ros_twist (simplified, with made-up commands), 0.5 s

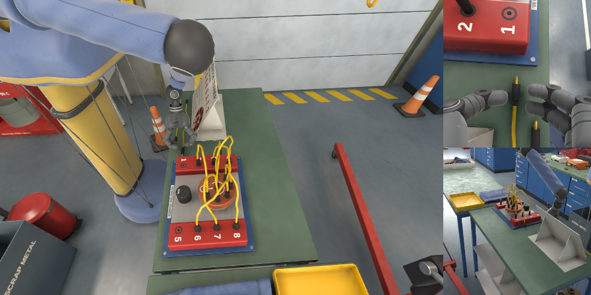R 462 -152 37, 10 -38 -92, -97 -25 0, 28, tips 0 -26 159, 15 25 160, -15 24 160. Base. Camera 793 -788 808, -13 65 -75, 98 18 -1

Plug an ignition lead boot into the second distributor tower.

twist: {linear: {x: 0.004, y: 0.006, z: -0.055}, angular: {x: 0.00, y: 0.00, z: -0.02}}
gripper: {position: 0.017}
thumb: {thumb_x: 0.000, thumb_y: 0.010, thumb_z: 0.000}
index: {index_x: 0.000, index_y: -0.014, index_z: -0.001}
middle: {middle_x: 0.000, middle_y: -0.014, middle_z: 0.000}
cmd_vel: {linear: {x: 0.000, y: 0.000}, angular: {z: 0.002}}
